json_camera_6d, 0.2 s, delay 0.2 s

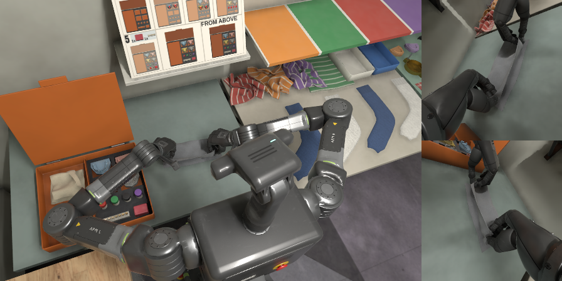R 19 44 1213, -7 51 86, -86 -47 21, 0, tips 14 42 123, 21 57 125, 5 52 124, -13 51 122, -28 53 110. L -167 70 1186, -7 51 86, -43 76 -49, 1, tips 17 -39 123, 21 -55 125, 4 -55 125, -12 -51 122, -28 -52 109. Base. Camera 1901, 7 -51 -86
{"right": {"position": [0.019, 0.044, 1.213], "rotation": [-0.504, 0.722, -0.475, -0.861, -0.465, 0.206], "gripper": 0.000, "thumb": [0.014, 0.042, 0.123], "index": [0.021, 0.057, 0.125], "middle": [0.005, 0.052, 0.124], "ring": [-0.013, 0.051, 0.122], "little": [-0.028, 0.053, 0.110]}, "left": {"position": [-0.167, 0.070, 1.186], "rotation": [0.899, 0.406, -0.167, -0.433, 0.757, -0.489], "gripper": 0.001, "thumb": [0.017, -0.039, 0.123], "index": [0.021, -0.055, 0.125], "middle": [0.004, -0.055, 0.125], "ring": [-0.012, -0.051, 0.122], "little": [-0.028, -0.052, 0.109]}, "base": [0.000, 0.000, 0.000]}

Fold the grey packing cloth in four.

{"right": {"position": [0.020, 0.047, 1.213], "rotation": [-0.501, 0.723, -0.475, -0.862, -0.462, 0.206], "gripper": 0.000, "thumb": [0.016, 0.047, 0.121], "index": [0.020, 0.051, 0.123], "middle": [0.005, 0.052, 0.124], "ring": [-0.013, 0.051, 0.122], "little": [-0.028, 0.053, 0.110]}, "left": {"position": [-0.167, 0.072, 1.186], "rotation": [0.895, 0.412, -0.172, -0.440, 0.753, -0.488], "gripper": 0.000, "thumb": [0.016, -0.045, 0.121], "index": [0.021, -0.050, 0.124], "middle": [0.004, -0.053, 0.124], "ring": [-0.012, -0.051, 0.122], "little": [-0.028, -0.053, 0.109]}, "base": [0.000, 0.000, 0.000]}
